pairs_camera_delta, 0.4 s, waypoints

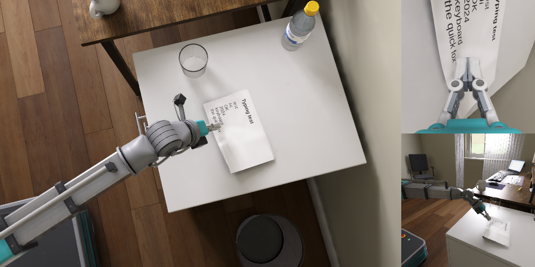R 41 -19 1015, 66 -16 74, 65 -37 -66, 0. Camera 1744, 0 -15 -99

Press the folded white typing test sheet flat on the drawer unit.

position x=+22 y=+64 z=-10 rotation rx=+0.1 ry=+0.2 rz=+0.0
